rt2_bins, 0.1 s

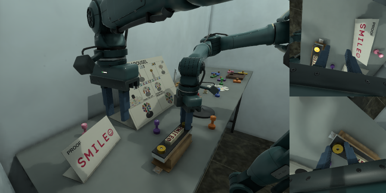R 411 39 74, 0 0 -100, -50 87 0, 33. L 559 258 202, 0 0 -100, 98 -22 0, 40. Base. Camera 373 534 374, 35 -86 -37, -93 -37 -2

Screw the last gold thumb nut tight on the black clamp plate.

0 128 128 128 128 128 166 229 128 128 128 128 128 128 163 128 128 128
